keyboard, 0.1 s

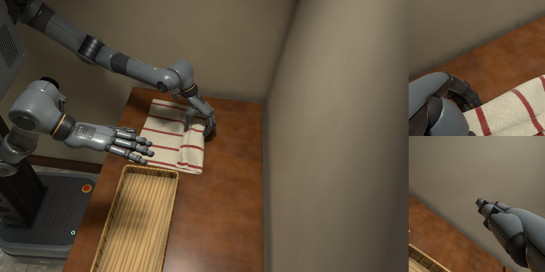R -174 679 476, 31 95 -4, 94 -31 -11, 28, tips 58 103 74, 33 143 96, 6 153 101, -22 144 97. L 41 891 764, -16 95 -27, -98 -12 16, 57, tips 17 -9 124, 27 -81 125, 6 -83 125, -16 -82 121. Base. Camera 943, 6 77 63, 100 -8 0

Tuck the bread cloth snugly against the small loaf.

L> a2 l2 x10 thumb 0 -2 -1 index 0 2 -1 middle 0 2 0
